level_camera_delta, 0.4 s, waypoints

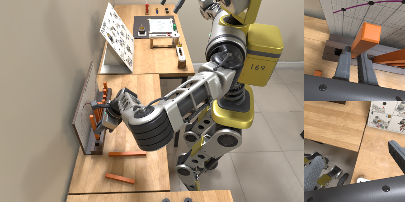R 85 392 1082, -51 82 -27, -47 -1 88, 110. L -214 678 547, -61 79 -2, -4 0 100, 13. Base. Camera 769, 0 69 72, 100 0 0

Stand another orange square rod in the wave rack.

R500500500 L501509500500500500487 B500500500
